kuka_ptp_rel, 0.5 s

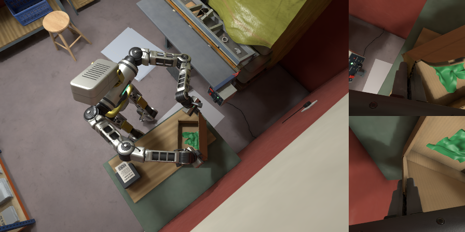R joints 105 19 -113 49 -58 58 -44, 674 -128 1028, 37 33 -87, -87 44 -20, 2. L joints 80 29 -70 101 -131 97 50, 550 114 1028, 57 8 -82, -15 -97 -20, 2. Torso joints 404. Base. Camera 616 -339 2233, -15 29 -95, 88 47 0

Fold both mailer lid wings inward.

R: PTP_REL {A1 3.11, A2 0.36, A3 -4.96, A4 6.54, A5 -2.03, A6 -4.50, A7 23.46}
R: GRIP(4.0)
L: PTP_REL {A1 0.79, A2 -4.23, A3 -1.73, A4 -3.23, A5 -2.29, A6 4.35, A7 18.43}
L: GRIP(4.0)
SET_torso({t1 3.4})
